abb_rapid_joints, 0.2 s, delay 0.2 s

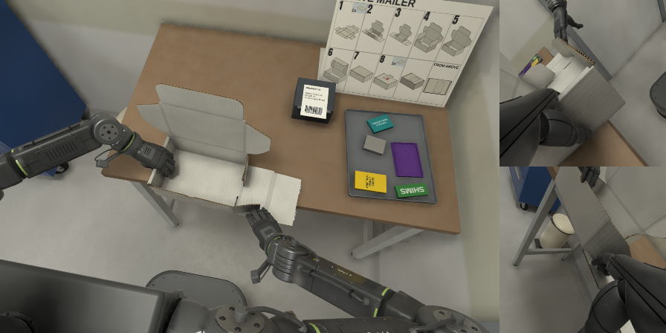R joints 29 76 -87 128 2 -32 58, 300 -224 807, -1 0 -100, 81 58 -1, 81, tips 13 -31 89, 18 110 90, 3 111 91, -10 110 89, -26 104 71. L joints 39 38 -63 90 85 -60 -63, 440 96 819, 1 -1 -100, 11 99 -1, 6, tips 14 -41 104, 18 -59 104, 4 -61 104, -10 -59 102, -23 -61 92. Torso joints 783. Base. Camera 124 -215 1652, 41 6 -91, 17 -98 1
T_ROB_R: MoveAbsJ [29.4,76.1,-87.4,128.1,2.4,-31.7,58.0], vmax, fine, tool0;
T_ROB_R: g_MoveTo 80.6;
T_ROB_R: Set_thumb [12.7,-31.4,89.0];
T_ROB_R: Set_index [18.2,109.7,90.0];
T_ROB_R: Set_middle [3.4,110.6,90.6];
T_ROB_R: Set_ring [-9.9,109.8,88.6];
T_ROB_R: Set_little [-25.7,104.5,70.8];
T_ROB_L: MoveAbsJ [39.3,38.2,-63.0,90.1,85.0,-60.2,-62.8], vmax, fine, tool0;
T_ROB_L: g_MoveTo 6.2;
T_ROB_L: Set_thumb [13.6,-41.2,103.9];
T_ROB_L: Set_index [17.7,-59.3,104.3];
T_ROB_L: Set_middle [3.8,-60.7,104.3];
T_ROB_L: Set_ring [-10.4,-58.6,101.8];
T_ROB_L: Set_little [-23.4,-61.1,91.5];
Set_torso [782.8];
Set_base [0.0,0.0,0.0];

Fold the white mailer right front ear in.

T_ROB_R: MoveAbsJ [55.4,72.6,-105.0,117.3,46.4,-18.1,9.7], vmax, fine, tool0;
T_ROB_R: Set_thumb [12.7,-31.6,88.9];
T_ROB_R: Set_index [18.2,109.6,90.1];
T_ROB_R: Set_middle [3.4,110.7,90.6];
T_ROB_R: Set_ring [-10.4,111.2,87.3];
T_ROB_R: Set_little [-26.0,105.7,70.1];
T_ROB_L: MoveAbsJ [38.9,37.5,-63.4,88.6,84.9,-59.9,-63.6], vmax, fine, tool0;
T_ROB_L: g_MoveTo 0.1;
T_ROB_L: Set_thumb [14.5,-54.5,98.2];
T_ROB_L: Set_index [17.7,-57.1,103.7];
T_ROB_L: Set_middle [3.8,-60.6,104.4];
T_ROB_L: Set_ring [-10.4,-57.5,101.6];
T_ROB_L: Set_little [-23.1,-61.7,91.6];
Set_base [0.0,-0.1,0.0];
